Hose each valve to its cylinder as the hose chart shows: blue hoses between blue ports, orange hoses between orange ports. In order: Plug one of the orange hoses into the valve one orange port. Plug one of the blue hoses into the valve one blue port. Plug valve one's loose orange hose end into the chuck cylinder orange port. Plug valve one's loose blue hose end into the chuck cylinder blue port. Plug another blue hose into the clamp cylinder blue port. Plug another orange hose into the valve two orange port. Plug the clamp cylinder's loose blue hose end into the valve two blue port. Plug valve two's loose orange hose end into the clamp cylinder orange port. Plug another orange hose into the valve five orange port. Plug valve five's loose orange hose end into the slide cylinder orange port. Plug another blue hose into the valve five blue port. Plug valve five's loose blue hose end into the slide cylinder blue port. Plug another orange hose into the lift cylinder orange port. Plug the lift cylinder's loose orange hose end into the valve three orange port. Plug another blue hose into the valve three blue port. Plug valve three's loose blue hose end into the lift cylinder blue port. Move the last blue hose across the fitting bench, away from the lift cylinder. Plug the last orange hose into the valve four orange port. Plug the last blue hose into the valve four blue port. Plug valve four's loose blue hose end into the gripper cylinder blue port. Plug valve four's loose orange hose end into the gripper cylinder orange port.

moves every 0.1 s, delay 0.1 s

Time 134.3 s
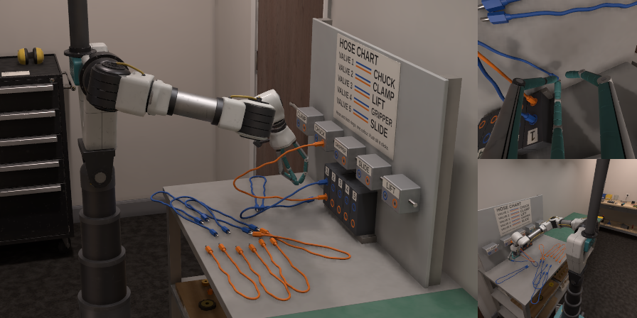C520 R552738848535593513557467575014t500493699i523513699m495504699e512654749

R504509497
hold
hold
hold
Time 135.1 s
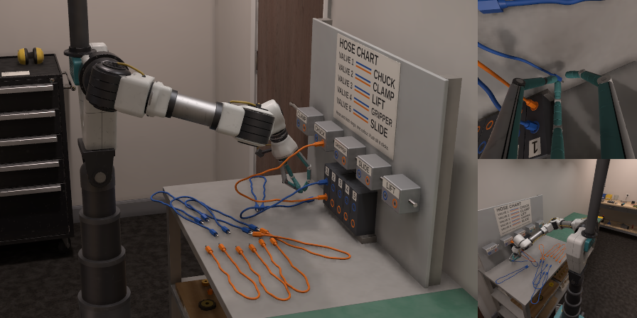C520 R555742846538591515556464575014t500493699i523513699m495504699e512656747

R501506493
R504513488500502499500
R507517487501502499500
R506519489
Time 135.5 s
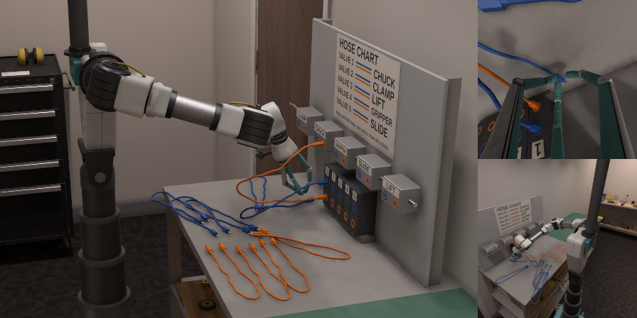C520 R556744844539591514556464575014t500493699i523513699m495504699e511658746

R504517493
R501512497
R499509499
hold
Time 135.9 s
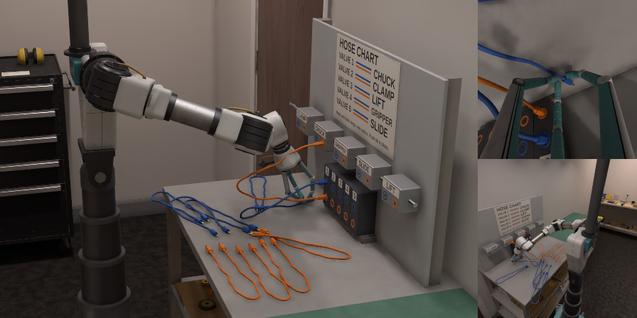C520 R558750841540591514557463573014t500493699i523513699m495504699e510661744

Rt500500501
R499502501t500498502
Rt500497503
Rt500495503
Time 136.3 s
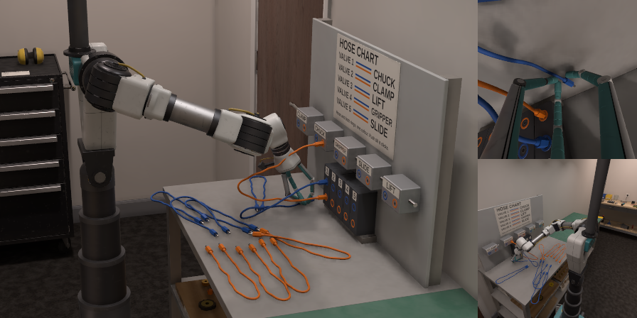C520 R558751841540590515557463573013t500495699i523513699m495505699e510662744

Rt500493503
Rt500495502i491495501m505495497
Rt500503498i485491495
Rt500506496i485491495
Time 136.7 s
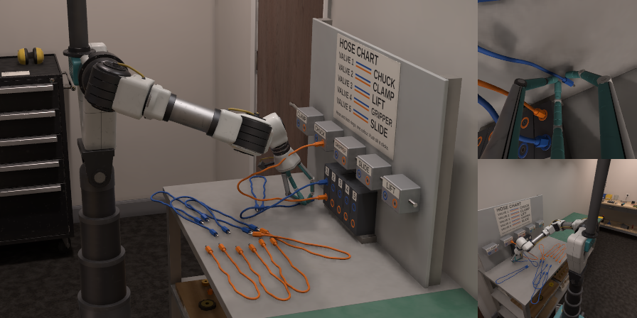C520 R558751841540590515557463573011t500495700i521512700m495504699e510662744

Rt500508495i485492494
Rt500510495i487492495
Rt500510496i487491495
Rt500505499i487491495m504496498
